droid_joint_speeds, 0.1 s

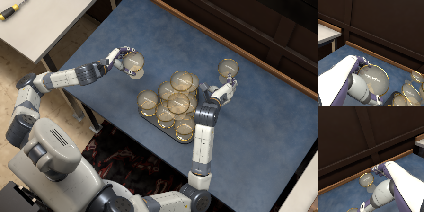R joints 46 25 -24 99 28 -71 81, 703 -148 1000, 42 67 -61, 85 -53 0, 96, tips 15 -13 123, 21 106 124, 4 106 125, -13 107 122, -27 101 104. L joints 34 43 -29 132 22 -81 108, 562 166 984, 51 -61 -60, -77 -64 0, 80, tips 14 1 125, 21 -96 125, 4 -93 126, -13 -89 122, -28 -91 109. Torso joints 617. Base. Camera 39 -521 2560, 26 28 -92, 65 -76 -5

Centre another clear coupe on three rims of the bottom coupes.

[0.12, -0.21, -0.09, -0.86, -0.01, 0.62, -0.29, 0.00, 0.000, 0.000, 0.000, 0.000, 0.000, 0.000, 0.000, 0.000, 0.000, 0.000, 0.000, 0.000, 0.000, 0.000, 0.000, 0.44, -0.57, -0.54, 0.08, -0.36, -0.60, 0.21, 0.32, 0.000, 0.000, 0.000, 0.000, 0.000, 0.000, 0.000, 0.000, 0.000, 0.000, 0.000, 0.000, 0.000, 0.000, 0.000, 0.013, 0.000, 0.000, 0.00]
